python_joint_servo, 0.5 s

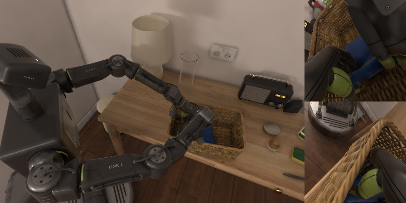R joints 83 11 -89 39 105 -90 -121, 592 -116 44, 31 -10 -95, -79 53 -31, 31, tips 15 24 124, 21 70 125, 4 70 125, -12 67 121, -28 72 110. L joints 92 8 -115 58 84 -36 26, 654 -7 45, 6 6 -100, -83 55 -2, 30, tips 15 -24 124, 21 -70 125, 4 -69 125, -13 -70 122, -28 -71 110. Torso joints 330. Camera 263 -506 863, 23 64 -73, 93 -36 -3
right.servo_j([1.455, 0.194, -1.552, 0.687, 1.828, -1.568, -2.112])
right.gripper.move(0.031)
right.move_thumb(0.015, 0.024, 0.124)
right.move_index(0.021, 0.070, 0.125)
right.move_middle(0.004, 0.070, 0.125)
right.move_ring(-0.012, 0.067, 0.121)
right.move_little(-0.028, 0.072, 0.110)
left.servo_j([1.610, 0.132, -2.004, 1.010, 1.471, -0.623, 0.449])
left.gripper.move(0.030)
left.move_thumb(0.015, -0.024, 0.124)
left.move_index(0.021, -0.070, 0.125)
left.move_middle(0.004, -0.069, 0.125)
left.move_ring(-0.013, -0.070, 0.122)
left.move_little(-0.028, -0.071, 0.110)
torso.move(0.330)

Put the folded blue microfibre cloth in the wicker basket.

right.servo_j([1.455, 0.195, -1.551, 0.690, 1.829, -1.566, -2.109])
right.gripper.move(0.025)
right.move_thumb(0.015, 0.032, 0.123)
right.move_index(0.021, 0.068, 0.124)
right.move_middle(0.004, 0.069, 0.124)
right.move_little(-0.027, 0.069, 0.109)
left.servo_j([1.611, 0.131, -2.005, 1.012, 1.470, -0.623, 0.451])
left.gripper.move(0.024)
left.move_thumb(0.015, -0.033, 0.123)
left.move_index(0.021, -0.068, 0.125)
left.move_ring(-0.013, -0.068, 0.121)
left.move_little(-0.027, -0.070, 0.109)
